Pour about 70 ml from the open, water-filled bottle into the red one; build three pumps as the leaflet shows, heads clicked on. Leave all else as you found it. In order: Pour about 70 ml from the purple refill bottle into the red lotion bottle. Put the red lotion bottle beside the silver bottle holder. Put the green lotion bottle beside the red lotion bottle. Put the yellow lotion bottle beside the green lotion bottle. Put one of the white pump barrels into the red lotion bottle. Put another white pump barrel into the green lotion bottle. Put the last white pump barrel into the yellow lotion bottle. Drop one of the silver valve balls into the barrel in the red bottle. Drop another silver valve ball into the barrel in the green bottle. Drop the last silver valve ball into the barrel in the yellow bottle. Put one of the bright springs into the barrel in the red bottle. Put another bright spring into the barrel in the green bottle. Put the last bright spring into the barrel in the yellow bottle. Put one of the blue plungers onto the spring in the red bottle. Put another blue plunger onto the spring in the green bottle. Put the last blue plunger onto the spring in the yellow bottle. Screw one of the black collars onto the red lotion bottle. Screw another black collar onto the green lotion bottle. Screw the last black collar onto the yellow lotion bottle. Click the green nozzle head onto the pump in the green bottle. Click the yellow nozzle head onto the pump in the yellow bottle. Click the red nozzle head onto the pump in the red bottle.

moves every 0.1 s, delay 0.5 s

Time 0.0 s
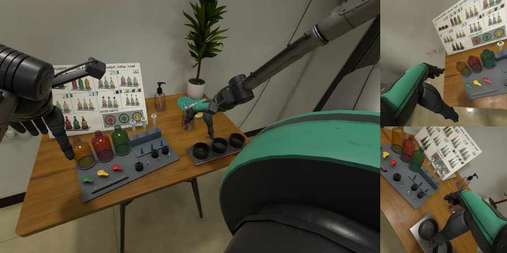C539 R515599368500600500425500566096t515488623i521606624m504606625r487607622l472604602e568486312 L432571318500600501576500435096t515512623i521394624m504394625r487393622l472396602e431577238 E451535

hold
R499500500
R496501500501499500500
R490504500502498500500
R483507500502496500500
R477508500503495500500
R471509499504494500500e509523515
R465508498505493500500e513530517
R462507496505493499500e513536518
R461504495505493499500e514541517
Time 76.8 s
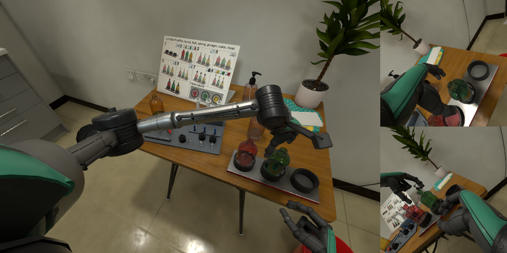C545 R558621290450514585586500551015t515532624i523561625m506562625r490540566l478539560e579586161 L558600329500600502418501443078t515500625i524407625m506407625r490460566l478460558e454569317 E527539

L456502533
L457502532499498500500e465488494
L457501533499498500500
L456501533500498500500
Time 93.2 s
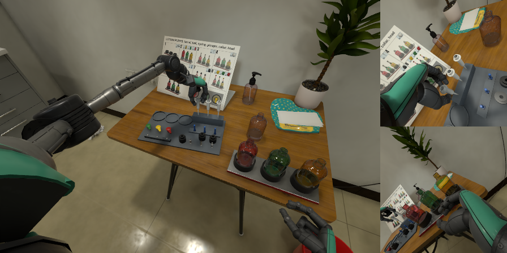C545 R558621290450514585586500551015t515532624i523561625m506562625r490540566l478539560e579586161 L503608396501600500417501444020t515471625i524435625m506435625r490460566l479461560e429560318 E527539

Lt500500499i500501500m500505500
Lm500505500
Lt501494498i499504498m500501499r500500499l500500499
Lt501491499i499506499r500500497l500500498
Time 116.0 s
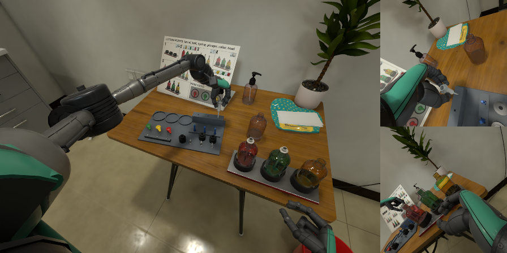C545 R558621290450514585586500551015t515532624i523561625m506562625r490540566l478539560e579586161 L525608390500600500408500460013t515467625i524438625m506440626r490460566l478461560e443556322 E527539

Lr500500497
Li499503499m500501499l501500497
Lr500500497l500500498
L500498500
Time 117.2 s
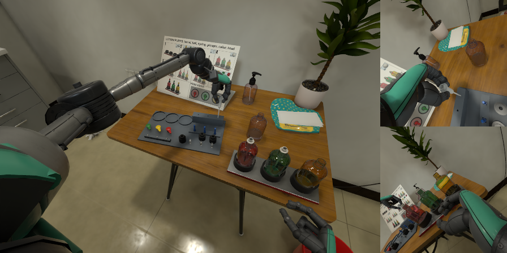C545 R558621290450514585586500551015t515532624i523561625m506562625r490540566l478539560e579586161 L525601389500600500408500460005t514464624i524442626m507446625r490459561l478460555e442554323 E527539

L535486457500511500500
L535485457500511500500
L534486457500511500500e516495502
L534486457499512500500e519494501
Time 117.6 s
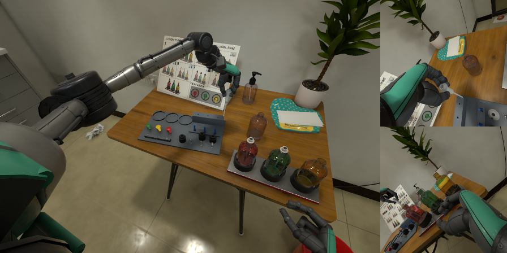C545 R558621290450514585586500551015t515532624i523561625m506562625r490540566l478539560e579586161 L531590381500600500406500467005t514464624i524442626m507446625r490459561l478460555e441550324 E527539

L534486457499512500500e522495500
L535485457500511500500e524496499
L534487457500511500500e526495499
L534487458499511499500
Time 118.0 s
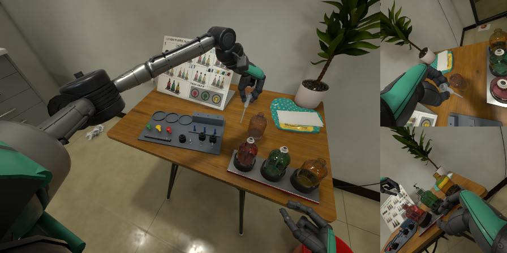C545 R558621290450514585586500551015t515532624i523561625m506562625r490540566l478539560e579586161 L543585366500600500402500480005t514464624i524442626m507446625r490459561l478460555e446550324 E527539

L534485458499511499500
L534485458500511500500
L533486459500511500500
L531488461500510500500t502494498i499505498
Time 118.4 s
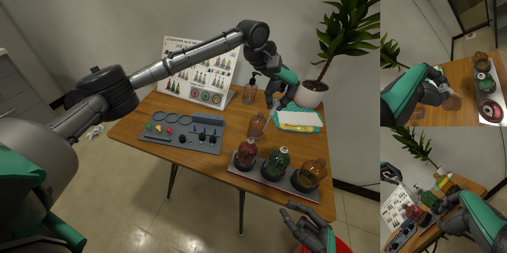C545 R558621290450514585586500551015t515532624i523561625m506562625r490540566l478539560e579586161 L559579346500600500400500498005t514464624i524442626m507446625r490459561l478460555e455547324 E527539

L525490468500508499500
L519492475500507499500e519492493
L512499484
L508505490500503500500
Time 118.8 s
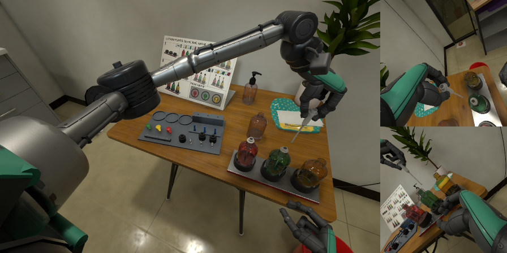C545 R558621290450514585586500551015t515532624i523561625m506562625r490540566l478539560e579586161 L573573328500600500401500514005t514464624i524442626m507446625r490459561l478460555e467545322 E527539

L503506496
hold
L500500500
hold
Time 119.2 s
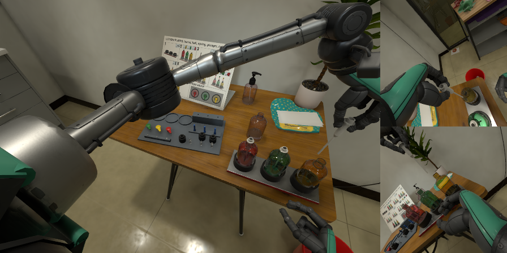C545 R558621290450514585586500551015t515532624i523561625m506562625r490540566l478539560e578586161 L582570317500600500403500525004t515464624i524442625m507446625r490459561l478460555e478543319 E527539

L499501500
L498507500500499499500
L497515501501499498500
L498521501501500498500
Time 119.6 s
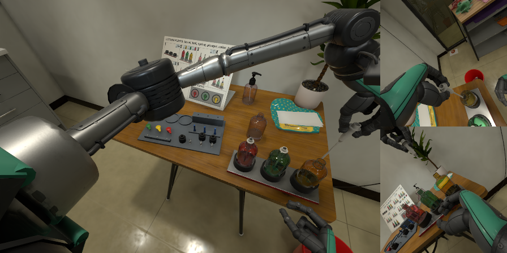C545 R558621290450514585586500551015t515532624i523561625m506562625r490540566l478539560e579586161 L584571314500600500404500527004t515464624i524442625m507446625r490459561l478460555e480543318 E527539

L499524500
L500525500
L500526500
L500526500
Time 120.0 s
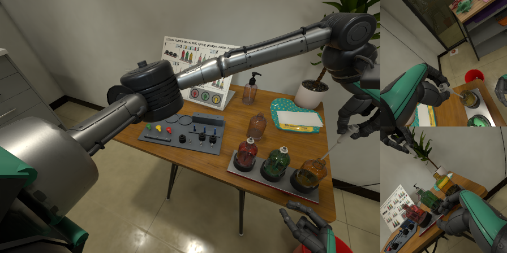C545 R558621290450514585586500551015t515532624i523561625m506562625r490540566l478539560e579586161 L584573314501600500404501527004t515464624i524442625m507446625r490459561l478460555e479544318 E527539

L499526500
L499525500
L499524500
L500521500e499507499
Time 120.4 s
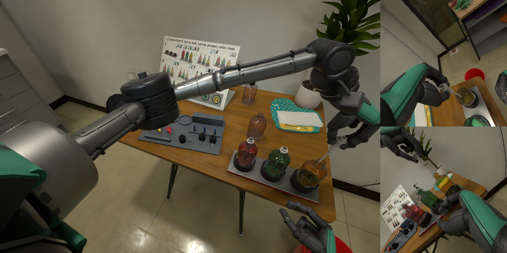C545 R558621290450514585586500551015t515532624i523561625m506562625r490540566l478539560e579586161 L584583314503600500404502527004t515464624i524442625m507446625r490459561l478460555e477549318 E527539

L500516500
L500509500
hold
Lt502495499i499505499m500500501
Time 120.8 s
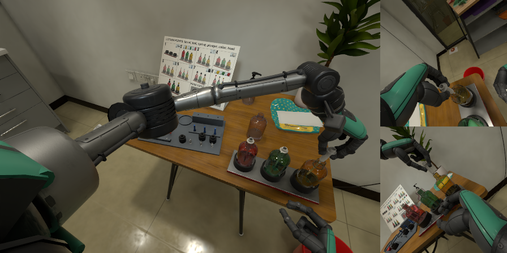C545 R558621290450514585586500551015t515532624i523561625m506562625r490540566l478539560e579586161 L583594314503600500404502527004t515464624i524442625m507446625r490459561l478460555e476554317 E527539

hold
Lt502496499i499504499
Lt500498500i500501500m500499500
Lt499500500i500499500
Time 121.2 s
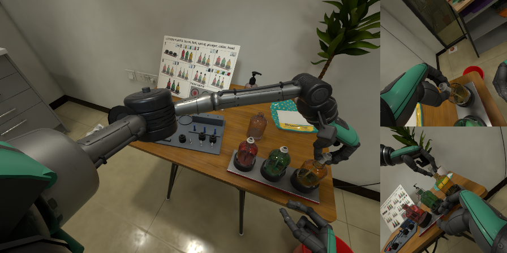C545 R558621290450514585586500551015t515532624i523561625m506562625r490540566l478539560e579586161 L584599314503600500404503527004t515463624i524442625m506447624r490459561l478460555e476556317 E527539

Lt500501500i500499500m500498500
L500501500t500502499i500498499m500497500
Lt500503499i500497499m500497500
Lm500496501
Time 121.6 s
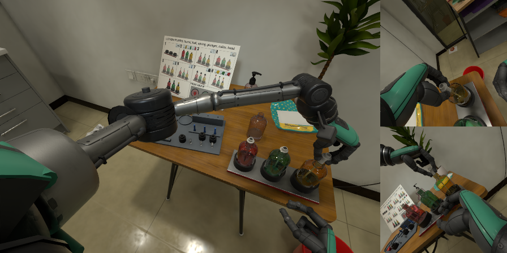C545 R558621290450514585586500551015t515532624i523561625m506562625r490540566l478539560e579586161 L584599314503600500404503527004t515464624i524442626m506447625r490459561l478460555e476556317 E527539

Lt500501500m500496501
Lt500502500i500498500m501493501
Lt500503500i500497500m500488501r500500502l500500502
L500501500m500488501
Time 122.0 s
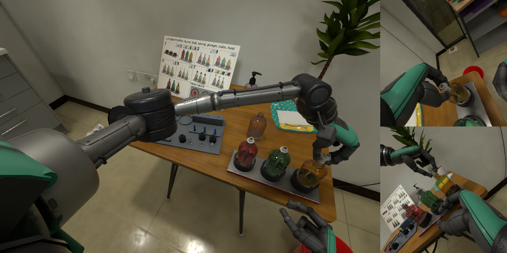C545 R558621290450514585586500551015t515532624i523561625m506562625r490540566l478539560e579586161 L584599314503600500404502527008t515466624i524440625m506446624r490459561l478460555e476557317 E527539

Lt501502501m500490502r500500502
Lt501504501i499497501m500490502r500500502l500500502
Lt501506500i499495500m500488501r500500502
Lm500498500r500500502
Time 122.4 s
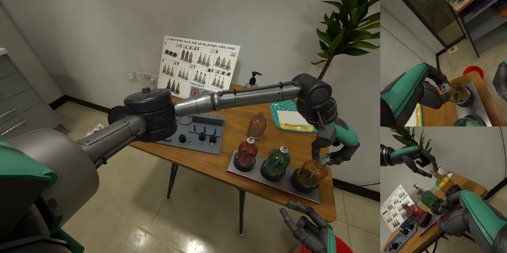C545 R558621290450514585586500551015t515532624i523561625m506562625r490540566l478539560e579586161 L584599314503600500404503527014t514468624i524437625m507442624r490459561l478460555e476557317 E527539

Lm500503500
L500498499t500502500m500505500r500501501l501501501
L500493500r500501501
L500486500
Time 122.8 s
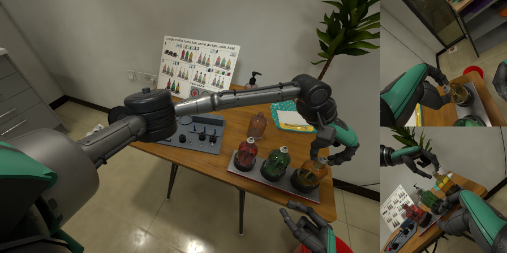C545 R558621290450514585586500551015t515532624i523561625m506562625r490540566l478539560e579586161 L583600314503600500404502527026t515472625i524433626m506428626r490459564l478460558e476557317 E527539

L500482500
L500482500
L500488500
hold
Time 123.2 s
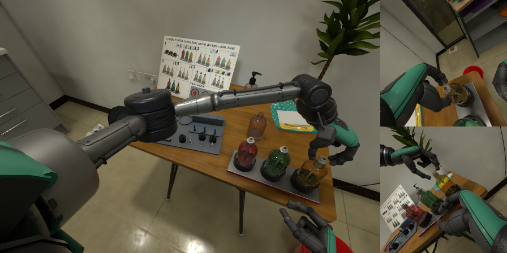C545 R558621290450514585586500551015t515532624i523561625m506562625r490540566l478539560e579586161 L584599314503600500404502527032t515476624i523430625m506429625r490459565l478460559e476557317 E527539

hold
hold
Lt500501501i500498501m500501500
Lt500508502i499489502m499510494
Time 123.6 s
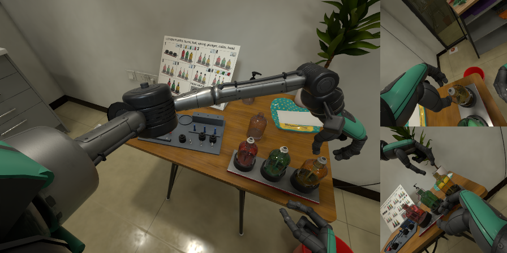C545 R558621290450514585586500551015t515532624i523561625m506562625r490540566l478539560e579586161 L583592314503600500404503527032t515477624i523430625m506429625r490460566l479461559e476554317 E527539

Lt500520502i496479502m499519479
Lt500529499i496471499m499525461
Lt500526497i494478497m500515460
Lt500516497i496487497m501506476
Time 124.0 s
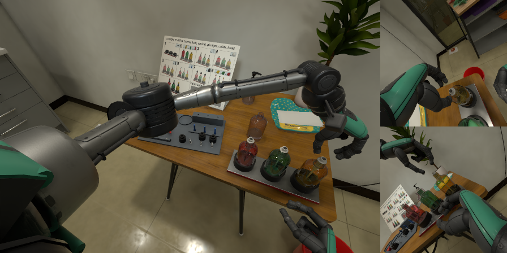C545 R558621290450514585586500551015t515532624i523561625m506562625r490540566l478539560e579586161 L583592314503600500404502527032t515477624i523430625m506429625r490460566l479461559e476554317 E527539

Lt500507498i496495498m501501491
Lm501500495
Lm500500496
hold
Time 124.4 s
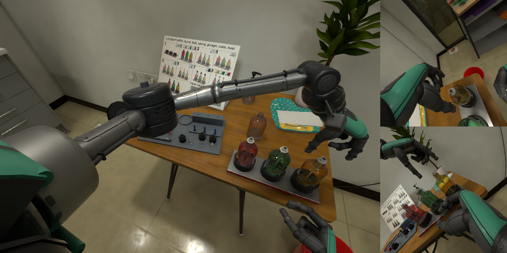C545 R558621290450514585586500551015t515532624i523561625m506562625r490540566l478539560e579586161 L584592314503600500404502527058t515501626i520402627m505454594r490460566l479461559e476554317 E527539

Le501505498
L500499499e503516493
Le506525489
L500500499e508527485
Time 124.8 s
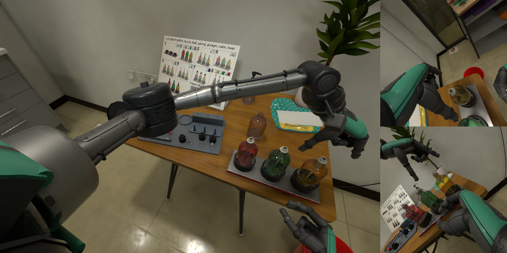C545 R558621290450514585586500551015t515532624i523561625m506562625r490540566l478539560e579586161 L584592314503600500404502527071t515512623i515395624m506456576r490460566l479461559e476554317 E527539

Le509527483
Le511525481
L500501499e512524480
Le511517483
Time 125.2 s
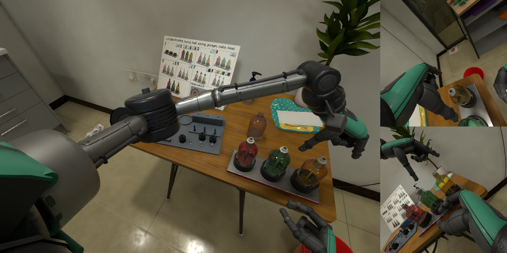C545 R558621290450514585586500551015t515532624i523561625m506562625r490540566l478539560e579586161 L584592314503600500404503527072t515512623i515394624m506457574r490460566l479461559e477557316 E527539

hold
hold
hold
L495495502t500492501i500504501
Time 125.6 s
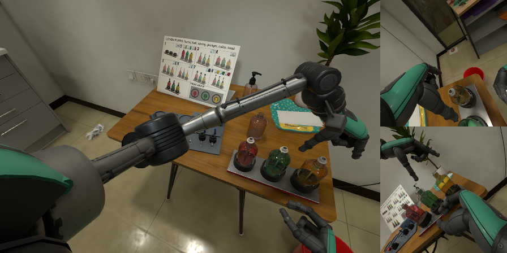C545 R558621290450514585586500551015t515532624i523561625m506562625r490540566l478539560e579586161 L583592314503600500404503526072t515512623i515394624m506457574r490460566l479461559e480568310 E527539

L490492504500501500500t500486502i500509502
L481495508t500485499i500511501
L473500511t500488494i500513497
L462504516t500489487i500512492e465505513
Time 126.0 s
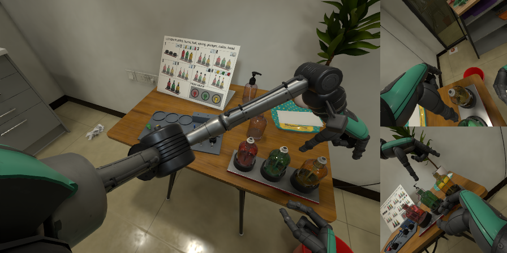C545 R558621290450514585586500551015t515532624i523561625m506562625r490540566l478539560e579586161 L584592314503600500404503526072t515512623i515394624m506457574r490460566l479461559e483572305 E527539

L455505520t501489485i501512485
L450506521t501490488i501511486
L449507521499500501500t501488494i501510491
L450507521t501487498i501510497
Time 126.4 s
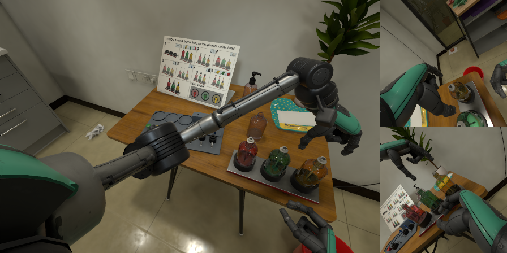C545 R558621290450514585586500551015t515532624i523561625m506562625r490540566l478539560e579586161 L579590316503600500404503527054t515499624i515403625m506457574r490460566l479461559e480573307 E527539

L450506521t501489499i501510499e462508499
L450506521i501508500
L449506522i501505500
L450507522t500498500i500504500
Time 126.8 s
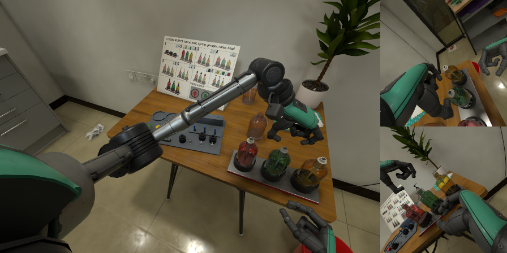C545 R558621290450514585586500551015t515532624i523561625m506562625r490540566l478539560e579586161 L559593325503600501404503527028t516483608i516423609m506457574r490460566l479461559e464576311 E527539

L450509521t499505500i500503499m500500499r500500499
L451512521t500503500i500502500m500499500r500500501
L451514521t500501500m500500501r500500501
L452516521t500498499i500502499m500500499r500500499l500500499
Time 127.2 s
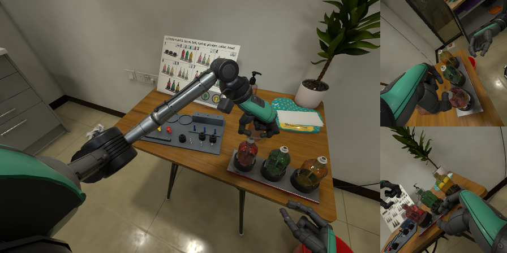C545 R558621290450514585586500551015t515532624i523561625m506562625r490540566l478539560e579586161 L541595332503600500404503527011t517471606i517433608m506457574r490460566l479461559e447579310 E527539

L453517521t500499500i500501500m500500501r500500499l500500501
L453518521t500499500i500501500l500500501
L453519520t500498500i500502500m500500499r500500499l500500499
L452519520t501500500i500501500m500499500r500500501l501500500
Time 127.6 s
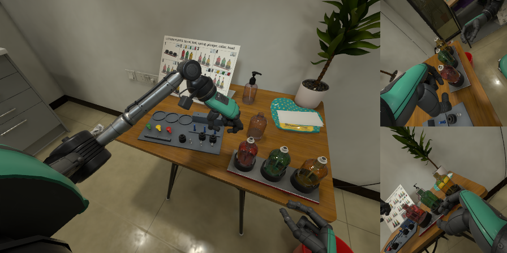C545 R558621290450514585586500551015t515532624i523561625m506562625r490540566l478539560e579586161 L520599341503600500404502527011t517473606i518437608m506457573r490460566l479461559e431579308 E527539

L452518520500500501500t501499500i500499500m500500501
L453518520t500499500i500499500m500500501l500500501
L453519520
L453519521
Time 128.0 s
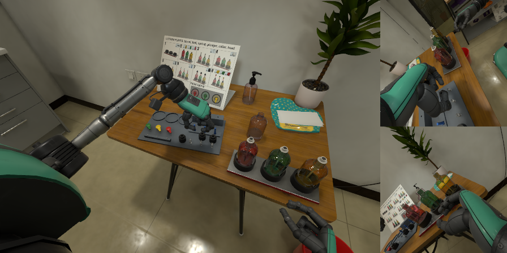C545 R558621290450514585586500551015t515532624i523561625m506562625r490540566l478539560e579586161 L498607351502600500404502527008t517471606i518438608m506457574r490460565l478461560e419577304 E527539

L452518521
L453518520
L455517519
L462514517
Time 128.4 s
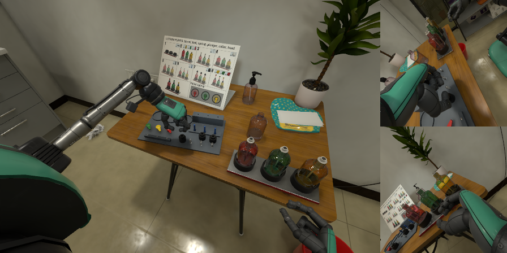C545 R558621290450514585586500551015t515532624i523561625m506562625r490540566l478539560e579586161 L479615359502600500404502527007t518469606i518437608m506457574r490460566l479461560e411575301 E527539

L469512513501500502500
L479513509
L488513505
L495508502
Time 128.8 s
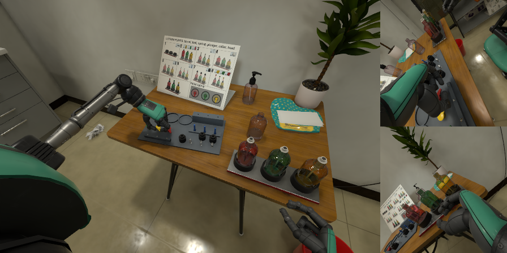C545 R558621290450514585586500551015t515532624i523561625m506562625r490540566l478539560e579586161 L459623368502600500404502527006t517469606i518437608m506457574r490460566l478461560e409573300 E527539

L499503500
hold
L500500500
hold
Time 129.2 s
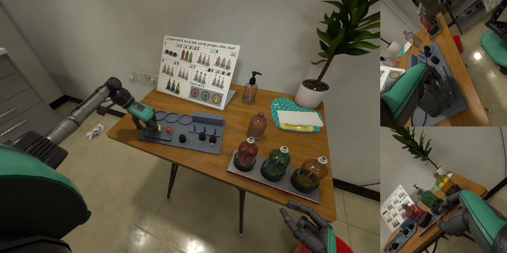C545 R558621290450514585586500551015t515532624i523561625m506562625r490540566l478539560e579586161 L448628373501600500404501527007t517469606i518437608m506457574r490460566l478461560e410572302 E527539

hold
L501506500500501500500
L501511500
L501512500
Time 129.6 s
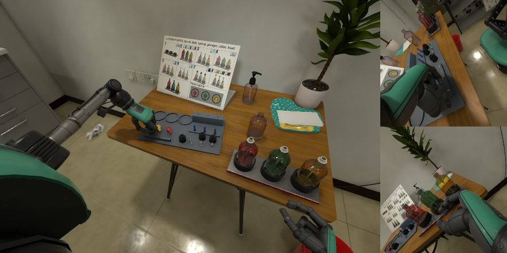C545 R558621290450514585586500551015t515532624i523561625m506562625r490540566l478539560e579586161 L447630373501600500404500527007t517469606i518437608m506457574r490460566l478461560e411572303 E527539

L500509501
L501505500
hold
hold
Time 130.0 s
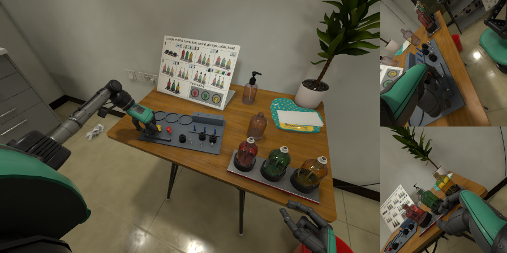C545 R558621290450514585586500551015t515532624i523561625m506562625r490540566l478539560e579586161 L447632373501600500404500528007t517469606i518437608m506457574r490460566l478461560e411572303 E527539

hold
Lt500495501i500504501
hold
Lt500496500i500504500
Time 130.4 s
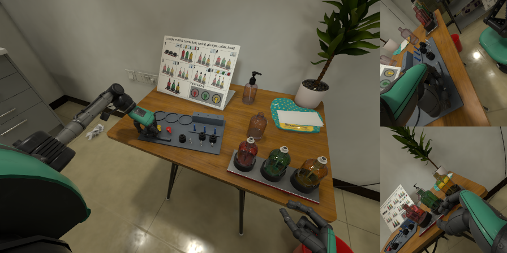C545 R558621290450514585586500551015t515532624i523561625m506562625r490540566l478539560e579586161 L447635373501600500404501528006t517469606i518438607m506457574r490460566l478461560e413573304 E527539

Li500505500
Lt500503499
Lt500504500i500504500
Li500504500
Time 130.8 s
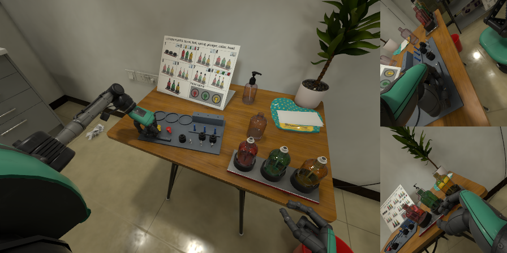C545 R558621290450514585586500551015t515532624i523561625m506562625r490540566l478539560e579586161 L447635373501600500404501528003t517466607i518440608m506457574r490460566l478461560e413573304 E527539

Lt500499500i500501500
Lt501496499i501502499m500500498r500500498l501500498
Lt501495498i501502498m500500497r500500497l501500497
Li500503499m500500497r500500497
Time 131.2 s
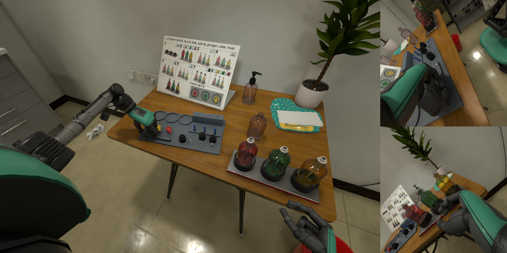C545 R558621290450514585586500551015t515532624i523561625m506562625r490540566l478539560e579586161 L447635373501600500404501528000t517466606i519445608m506457574r490460566l478461560e413573304 E527539

Lt500497499m500500497r500500497l501500497
L500499500m500500497r500500497
Lt500497499m500500497r500500497l500500498
Li500503499m500500497r500500497l500500498
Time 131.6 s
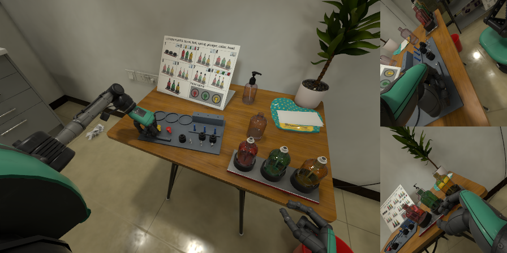C545 R558621290450514585586500551015t515532624i523561625m506562625r490540566l478539560e579586161 L447635373501600500404500528000t518465606i520447607m506457573r490460565l479461559e413573303 E527539

Lm500500497r500499498l500499498
Lt500496499r500499498
hold
Li501503498m500499499r499499499l500499499
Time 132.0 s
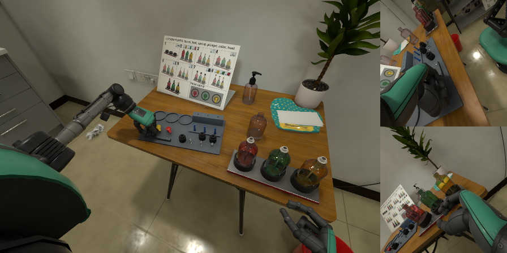C545 R558621290450514585586500551015t515532624i523561625m506562625r490540566l478539560e579586161 L447635373500600500404500528000t518464606i519448607m506457569r490460561l479461556e413573303 E527539

hold
L500498500
L500494500r500499499
L500491500
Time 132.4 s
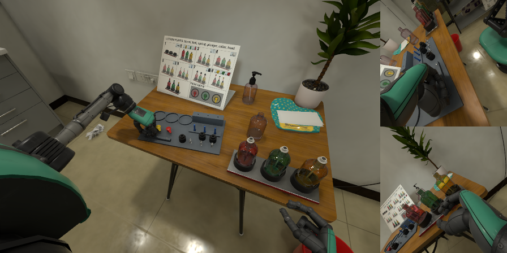C545 R558621290450514585586500551015t515532624i523561625m506562625r490540566l478539560e579586161 L447635373500600500404500528000t518464606i519448607m506457566r491460559l479460553e413573303 E527539

L500490500
L502489499
L507486497
L516485493
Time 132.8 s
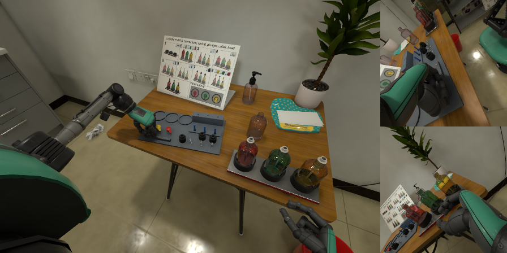C545 R558621290450514585586500551015t515532624i523561625m506562625r490540566l478539560e579586161 L447634373500600500404500528000t517463606i520448607m506456565r490459558l478459553e413573303 E527539

L526486489
L536487485
L543486483499500499500e499503497
L547484481
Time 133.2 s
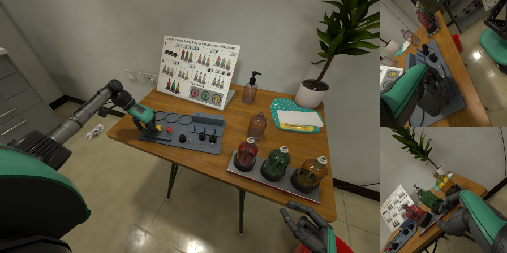C545 R558621290450514585586500551015t515532624i523561625m506562625r490540566l478539560e579586161 L448630373500600500404500528000t517463606i520448607m506456565r490458557l478459552e412572303 E527539

L548483480
L549484480
L548484481
L548483481
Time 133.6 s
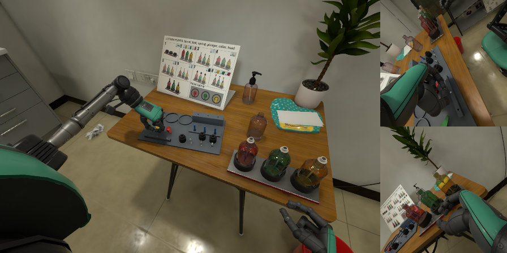C545 R558621290450514585586500551015t515532624i523561625m506562625r490540566l478539560e579586161 L459624368500600501404500528000t517463606i520448607m506456565r490458557l478459552e410573301 E527539

L548483481
L549483480
L548484480500500500500
L548483480
